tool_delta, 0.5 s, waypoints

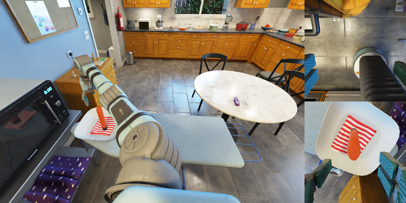R -323 444 570, -9 99 12, -92 -4 -40, 79. L -547 461 -253, 0 100 0, 8 0 100, 120. Camera 1592, 0 62 78, 100 0 0

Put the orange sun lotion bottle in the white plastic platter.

done
